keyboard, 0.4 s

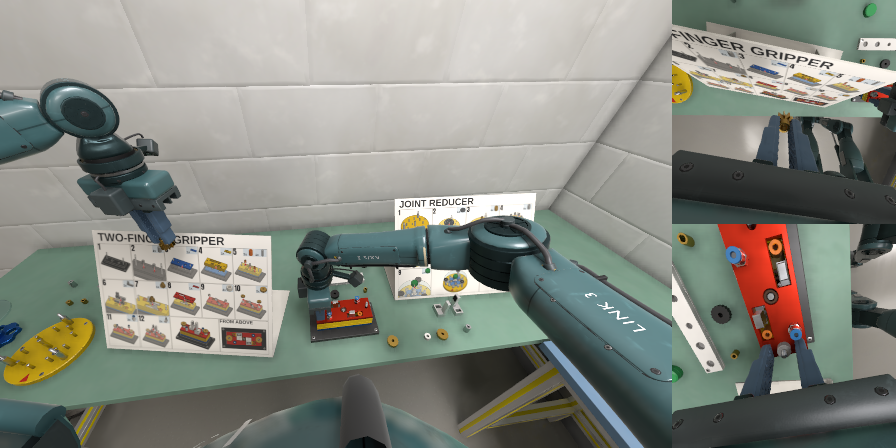R -40 518 313, 0 100 0, 12 0 -99, 27. L -316 267 306, 0 100 0, 100 0 -9, 12. Base. Head 5 38. Camera 596, 0 62 79, 100 0 0

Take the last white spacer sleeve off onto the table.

R> x27 L> x12
